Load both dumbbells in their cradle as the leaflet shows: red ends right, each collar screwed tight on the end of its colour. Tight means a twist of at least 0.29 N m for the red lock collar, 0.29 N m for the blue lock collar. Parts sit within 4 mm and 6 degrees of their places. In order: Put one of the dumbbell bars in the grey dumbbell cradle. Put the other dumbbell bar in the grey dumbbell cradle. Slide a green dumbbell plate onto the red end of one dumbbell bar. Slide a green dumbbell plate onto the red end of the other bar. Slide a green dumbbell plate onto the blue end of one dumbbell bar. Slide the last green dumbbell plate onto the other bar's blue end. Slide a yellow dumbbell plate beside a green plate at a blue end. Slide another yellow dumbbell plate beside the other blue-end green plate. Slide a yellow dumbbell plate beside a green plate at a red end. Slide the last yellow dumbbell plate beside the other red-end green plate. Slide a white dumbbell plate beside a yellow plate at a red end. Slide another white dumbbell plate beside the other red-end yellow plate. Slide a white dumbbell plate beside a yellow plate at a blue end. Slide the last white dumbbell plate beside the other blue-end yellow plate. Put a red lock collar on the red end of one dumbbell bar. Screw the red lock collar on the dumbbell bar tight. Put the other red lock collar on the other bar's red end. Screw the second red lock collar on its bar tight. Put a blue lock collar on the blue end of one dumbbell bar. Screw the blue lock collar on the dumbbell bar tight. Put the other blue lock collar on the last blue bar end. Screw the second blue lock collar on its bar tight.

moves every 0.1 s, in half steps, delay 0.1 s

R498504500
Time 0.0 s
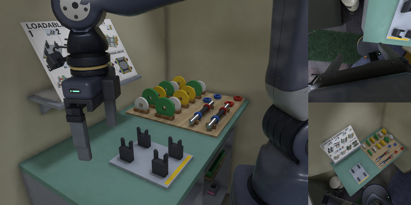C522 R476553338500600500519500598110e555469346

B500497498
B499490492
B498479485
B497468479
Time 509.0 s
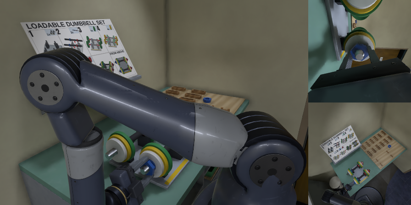C522 R496608387555500584474405518046e464524337

R502500500503500509500
R502500500503502509500
R502500500503502507500
R502500500503500507500
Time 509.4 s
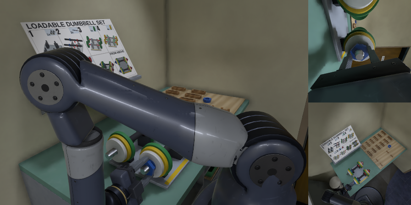C522 R496608387555501584478404515046e464524337

R502500500503500507500
R502500500505500509500
R502500500505500509500
R502500500505500509500
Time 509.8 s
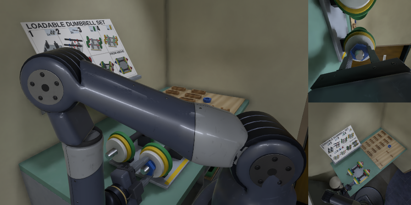C522 R496608387555501583483402512046e464524337

R500500500503500507500
R500500500505500509500
R500500500505500509500
R500500500505500509500
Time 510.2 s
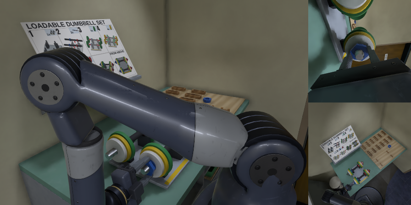C522 R496608387555501583486401510046e464524337

R502502500500500500500
hold
hold
hold
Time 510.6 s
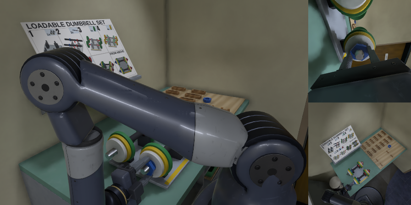C522 R496608387555501583486401510046e464524337

hold
R502502500502500502500
R502502498503500505500
R502502498503500507500
R502502500503500507500
R502502500505500507500
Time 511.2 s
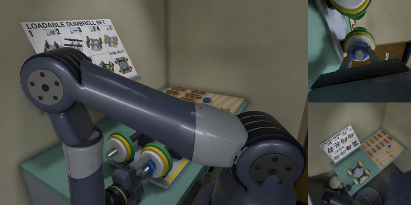C522 R496608387555501583488401509046e464524337

R502502500500500500500
hold
hold
hold
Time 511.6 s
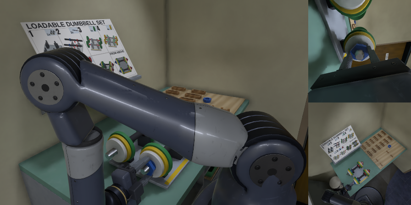C522 R496608387555501583488401509046e464524337

hold
R502502498500500502520
hold
hold
R504500501500500500500
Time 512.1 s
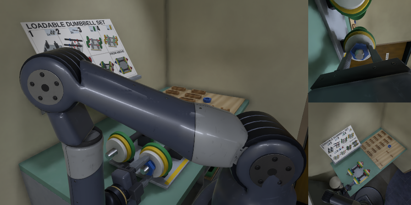C522 R496608387555501583488401509059e464524337

hold
R502502500
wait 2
R500502498
R499500496
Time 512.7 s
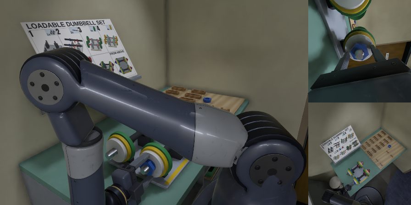C522 R496608387555501583488401509066e464524337

R496500489
R492498485
R489492480
R485484476498500502500
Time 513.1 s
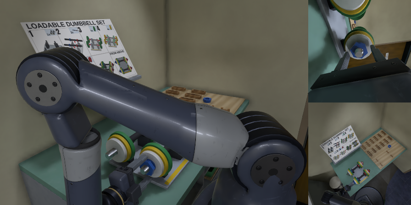C522 R494607384555501583488401509066e464524335

R483476475494500501500
R483466477491500503500
R484458483487500504500
R486454488483500506500
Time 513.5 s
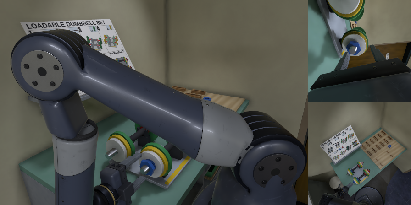C522 R490601379555506583490401514066e467516330

R489454494481500507500
R492456499476500509500
R494458501472498510500
R493460503470498512504
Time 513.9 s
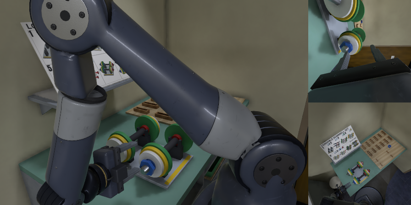C522 R487592378554520582494404527066e478499330

R493462505470498514500
R495464505470498512500
R495470503474498510497
R495476503478498509500
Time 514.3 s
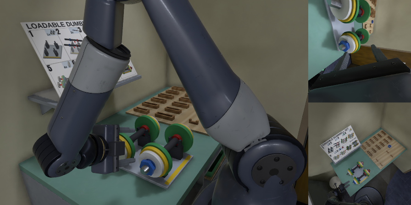C522 R485582379550545574503414551070e495484332

R497484504485498506500
R500490502491498503500
hold
hold
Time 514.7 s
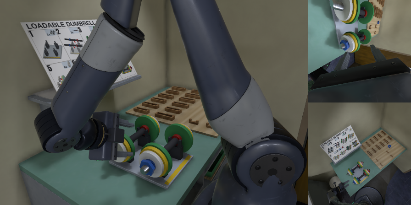C522 R484579379547554570505419559067e504478334

hold
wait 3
R502504500
hold
hold
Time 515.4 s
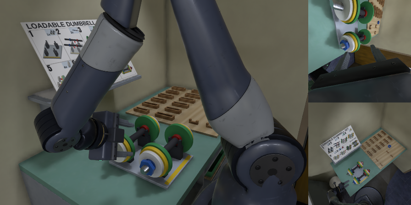C522 R484579379547554570505419559067e504478334

hold
B500498500
B500491500
B500480500
B500470500
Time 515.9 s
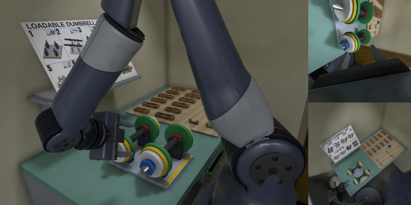C522 R485579380547554570505419559067e505478335

B500460499
B501452499
B501446500
B501440500
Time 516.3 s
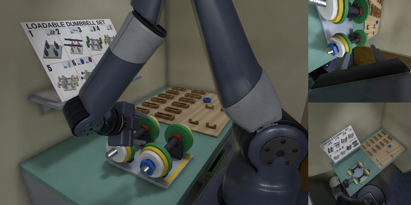C522 R494578394547554570505419559067e514478349

R503502507 B501435500
B501433500
B500432501
B500432500
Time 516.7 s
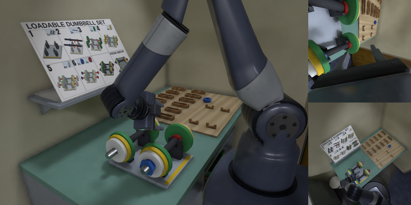C522 R507579414547554570505419559067e529478372

B500435500
B501439500
B501445500
B500452500
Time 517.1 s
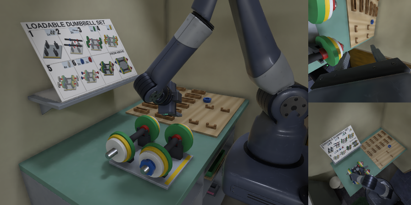C522 R526579441547554570505420559067e543479395

B501458501
B500468500
B499477499
B500488499
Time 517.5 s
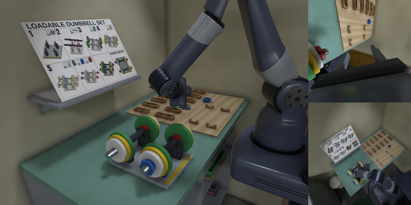C522 R536578454546554570505419559067e553479410

hold
hold
hold
hold
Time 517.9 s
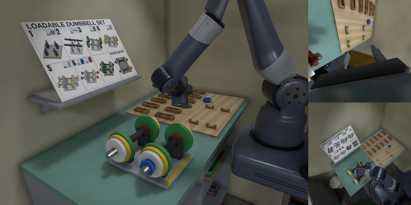C522 R538579458547554570505419559067e554479413

hold
hold
hold
hold
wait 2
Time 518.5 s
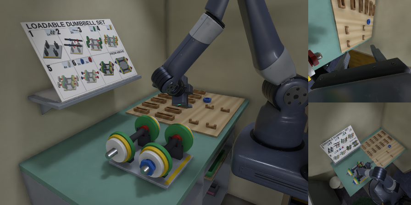C522 R538579458547554570505419559067e554479413

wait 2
R501506508498500500500
R506508517494498501500
R509510532489496504500
R514512544487496506500
R521518562481494507500
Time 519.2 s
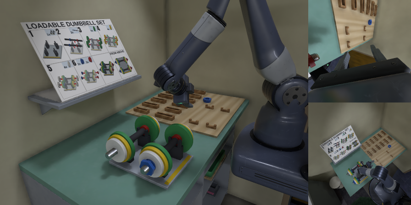C522 R539580462545558568506422563067e557478415

R526522573476492509500
R531524579474492508500
R530524581474490508500
R530522583474490510500
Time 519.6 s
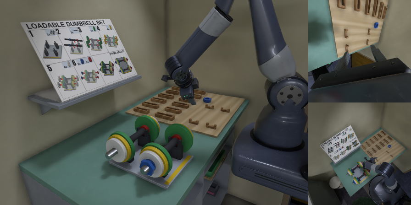C522 R546584477538571559507434575067e565475424

R530520585474490510500
R531520588474490510500
R532522586474492508500
R532522586474492508500
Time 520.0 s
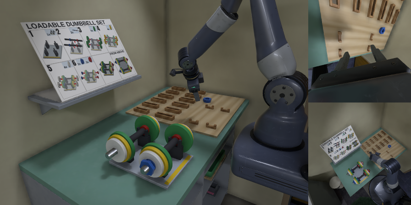C522 R552588494530583548505449586067e573475434

R532522586476492511500
R532522582478492511500
R532524582478492509500
R530528581480492509500
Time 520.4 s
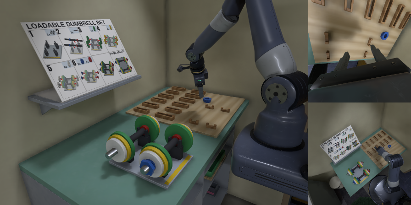C522 R561593514520593530503468595067e577478447

R528530581482492511500
R529530579482494511500
R531530579482494510500
R531528579484494510500
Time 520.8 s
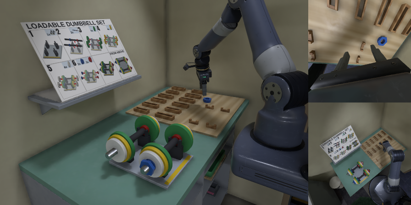C522 R568598532511598517500483599067e581487463

R529528577484494510500
R528528569487496508500
R525528560489496506500
R521528552491496505500
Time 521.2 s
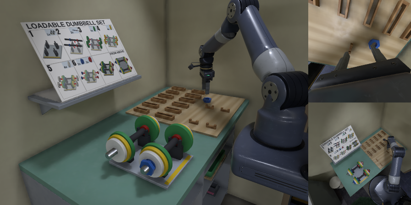C522 R575604549503600505497495600067e586499477

R516528545495498503500
R513526536
R510522530500500500500
R509520524
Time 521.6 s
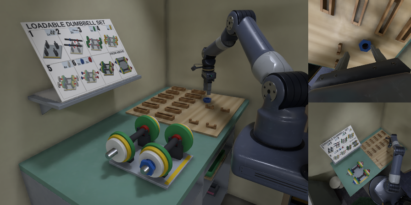C522 R580610558500600500495500600067e589510486

R505518519
R502512512
R501508508
hold
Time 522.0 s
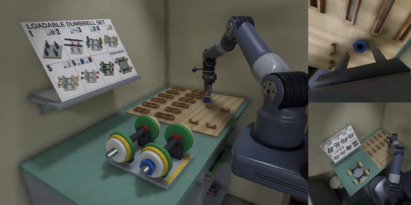C522 R581613563500600500495500600067e589515489

hold
hold
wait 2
R494502499
R492502501
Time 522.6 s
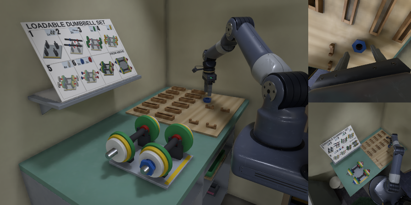C522 R582613563500600500495500600067e589516489

hold
hold
hold
R498508500
R498512498
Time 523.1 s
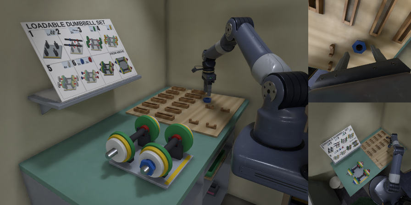C522 R581613563500600500495500600067e589516489

R498520498
R496526499
R496532499
R496532499
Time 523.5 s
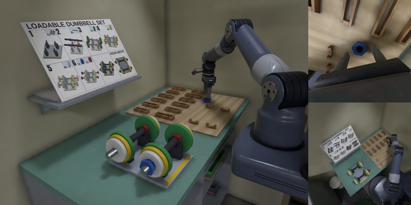C522 R581618563500600500495500600067e589518490

R498530500
R498526500
R498522500
R498520500
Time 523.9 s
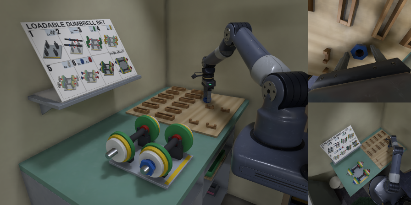C522 R581623563500600500495500600067e589521491

R498514500
R498508500
R496504499
hold
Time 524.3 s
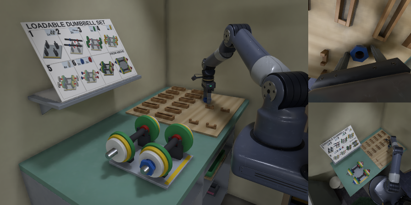C522 R581625563500600500495500600067e589523492

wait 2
R498502500500500500460
R498502500500500500460
R498502500500500500460
R498502500500500498460
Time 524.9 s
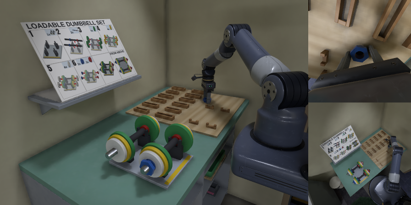C522 R581626563500600500495500600052e589523492

R498502500500500498460
R498502500500500500490
R498504500500500500490
R498502500500500500490
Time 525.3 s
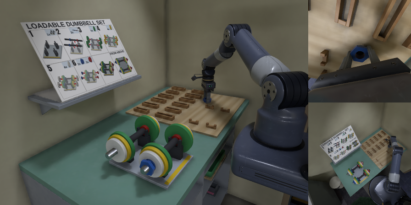C522 R581626563500600500495500600046e589523492

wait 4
R496500499
R496496499
R496488497
R496482497
R495476495
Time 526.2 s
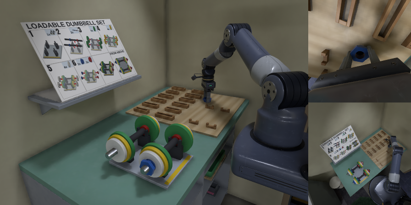C522 R581624563500600500495500600046e589522492

R491470493500496498500
R488464488500492498500
R485462482500488498500
R480458473503482496500
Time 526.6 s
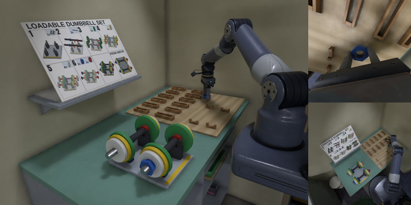C522 R580619562501600501493499600046e588517489

R476458468503478496500
R471458461503472494500
R468460457505468493500
R466462455505466493500
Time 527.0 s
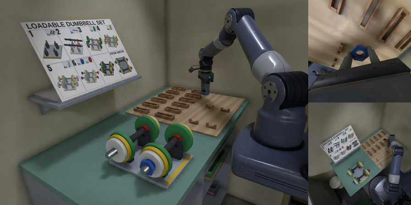C522 R575608555503600503476498597046e585506482

R468466455505468491500
R468470457506468487500
R468474459506468485500
R470478459507468483500
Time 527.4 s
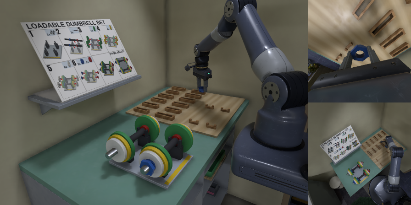C522 R569600545509599510452496588046e581496473

R471480461509470483500
R471482461509470483500
R471482461509470483500
R469482461509470481500
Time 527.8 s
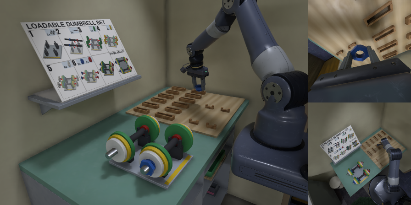C522 R563595536518597519433498574046e577489464

R469482463509470481500
R469482463507470481500
R469482463507470481500
R469484463507470481500
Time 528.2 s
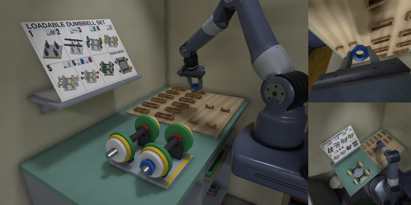C522 R557591528525592530418504557046e573484455

R469484463507470481500
R469484463505472481500
R471486463503474478500
R473488464504476474500
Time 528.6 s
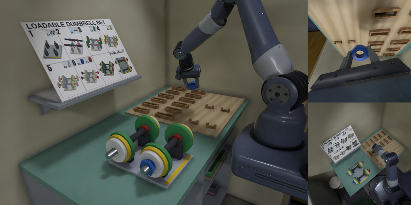C522 R551587520530586541408515537046e569481448

R471490465502476472500
R471492465500476472500
R473492464498478471500
R473492464498480471500
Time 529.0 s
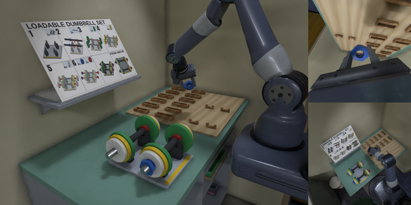C522 R546584513537580548407530522046e564481443

R473492466500478470500
R471492465500478470500
R471490465498478469500
R471490467498480469500
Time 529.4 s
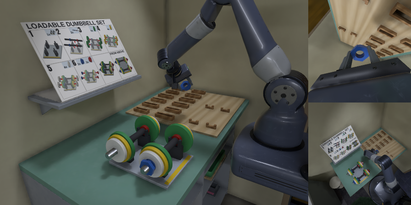C522 R540582504546569555415552506046e558483438

R471492467500480472500
R471492467500478472500
R471490465498478469500
R471492467498478469500
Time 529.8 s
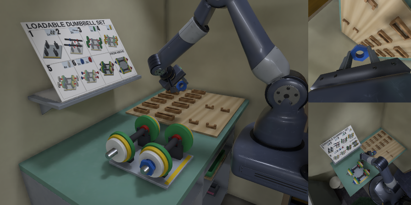C522 R534579497551559563429570493046e552485434

R471492467500478472500
R472492470500480474500
R474492472500484476500
R477494478501486480500
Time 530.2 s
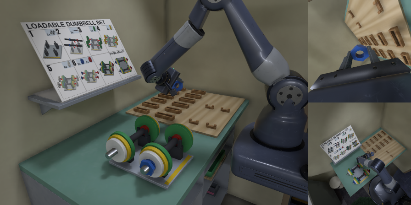C522 R529577490552548571448583482046e547487429

R482496483500488484500
R488498488500492488500
R489500492499496494500
R493502495501498496500
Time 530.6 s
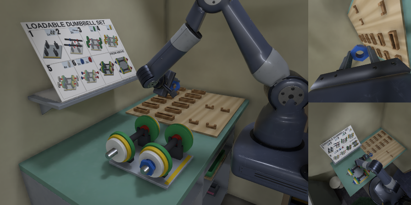C522 R526575486551542575459589478046e544488426

hold
R496502499
hold
hold
B500504500
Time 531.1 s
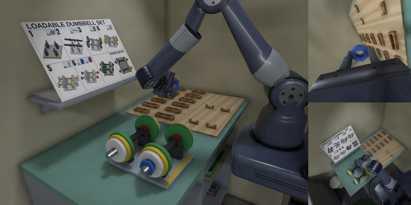C522 R525575486551541576462590478046e544489426

B500512500
B500523500
B499532500
B499540500
